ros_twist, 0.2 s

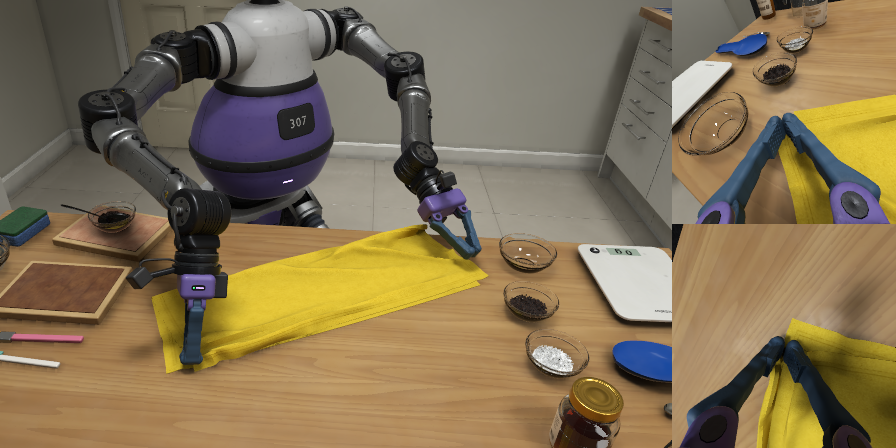R 665 -578 769, 36 -37 -86, -84 29 -47, 2. L 778 -64 793, 87 -17 -47, -19 -98 0, 0. Camera 1231 -802 1356, -64 56 -53, 65 76 2

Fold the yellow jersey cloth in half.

right_twist: {linear: {x: 0.000, y: 0.000, z: 0.000}, angular: {x: 0.00, y: 0.00, z: 0.00}}
right_gripper: {position: 0.006}
left_twist: {linear: {x: 0.000, y: 0.000, z: 0.000}, angular: {x: 0.00, y: 0.00, z: 0.00}}
left_gripper: {position: 0.029}
